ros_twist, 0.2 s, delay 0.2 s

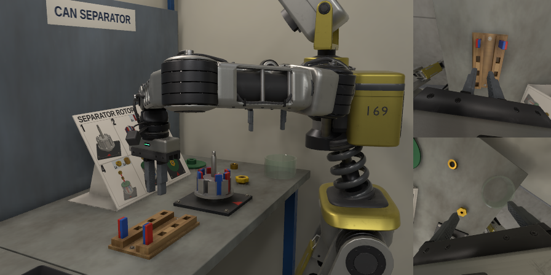R 203 -442 1001, 0 0 -100, -90 -44 0, 110. L 415 172 953, 0 0 -100, 90 -44 0, 24. Base. Camera 114 1056 1248, 20 -96 -19, -98 -20 0

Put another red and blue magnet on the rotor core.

right_twist: {linear: {x: 0.000, y: 0.000, z: 0.000}, angular: {x: 0.00, y: 0.00, z: 0.00}}
right_gripper: {position: 0.110}
left_twist: {linear: {x: 0.008, y: 0.073, z: -0.083}, angular: {x: 0.00, y: 0.00, z: 0.27}}
left_gripper: {position: 0.024}
cmd_vel: {linear: {x: 0.000, y: 0.000}, angular: {z: 0.00}}
